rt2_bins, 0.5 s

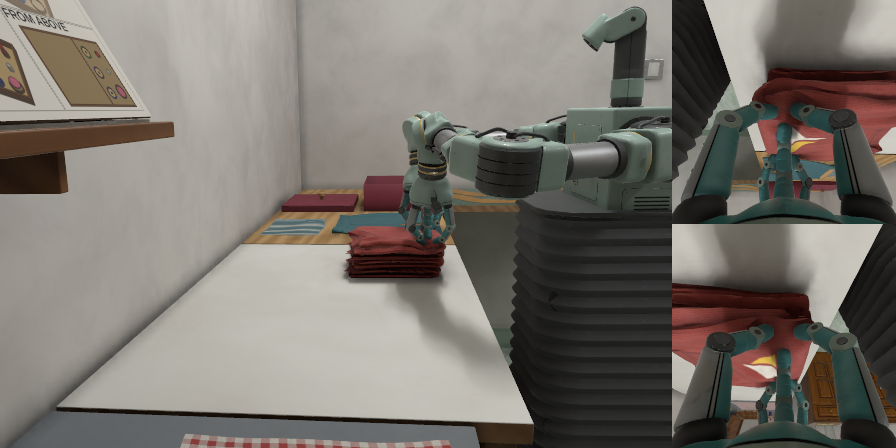R 453 -66 87, 0 26 -97, -88 47 13, 28, tips 0 -22 147, 19 11 147, -19 11 147. L 452 64 87, 0 -26 -97, 86 49 -13, 18, tips 0 17 145, 13 -9 145, -16 -9 146. Base. Camera 591 1302 368, 5 -98 -20, -100 -5 -2

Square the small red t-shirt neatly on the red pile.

0 128 128 141 128 128 128 191 128 128 128 128 128 127 128 128 128 127 128 142 127 128 128 216 128 128 128 128 128 128 128 128 128 128 128 128
